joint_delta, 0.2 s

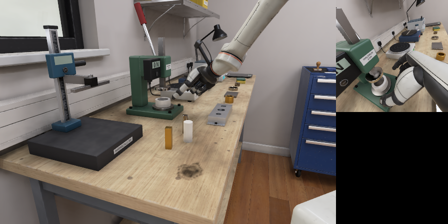R joints 95 28 104 -51 -18 112, 110 -756 1006, 61 -42 -67, -56 -83 0, 72, tips 22 3 177, 21 130 178, 9 62 106, -14 57 94, -30 55 85. Torso joints 530. Camera 512 115 1224, -36 -88 -31, -93 38 -2

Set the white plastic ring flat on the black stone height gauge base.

R480534469559512448501t500499500i499500500m500500500r500500500l500500500
